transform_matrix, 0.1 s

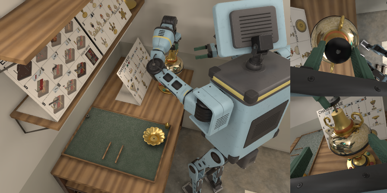R 462 -95 324, 53 81 -25, 79 -58 -20, 110. L 559 28 367, 11 -27 -96, -93 -37 0, 50. Base. Camera -439 818 1274, 58 -34 -74, -51 -86 -1
right matrix: 0.307 0.793 0.527 0.462 0.098 -0.577 0.811 -0.095 0.947 -0.198 -0.254 0.324; gripper: 0.110
left matrix: 0.349 -0.931 0.108 0.559 -0.889 -0.366 -0.275 0.028 0.295 0.000 -0.955 0.367; gripper: 0.050
base: 0.000 0.000 0.000

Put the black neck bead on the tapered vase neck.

left matrix: 0.350 -0.931 0.107 0.559 -0.889 -0.366 -0.275 0.028 0.295 0.001 -0.956 0.362; gripper: 0.040
